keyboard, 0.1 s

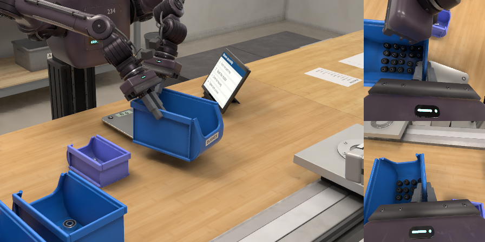R -42 584 1293, 59 71 -39, -55 0 -84, 12. L -71 592 1424, -27 86 -43, -84 0 54, 10. Camera 747, 1 42 91, 100 -3 0

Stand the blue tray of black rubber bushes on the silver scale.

R> a8 r1 w14 x12 L> a9 f1 w15 x10
